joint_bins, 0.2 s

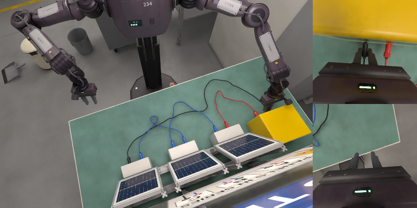R joints 61 83 -69 126 -74 -17 130, 406 -327 203, 26 0 -97, -1 -100 0, 36. L joints 75 66 -121 48 -29 20 104, 496 663 57, 33 9 -94, 25 -97 0, 18. Torso joints 882. Base. Camera 825 44 1092, -38 -2 -92, 8 99 -6

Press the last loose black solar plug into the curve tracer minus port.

128 128 128 128 128 128 128 84 126 123 128 121 128 131 129 0 128 128 128 128
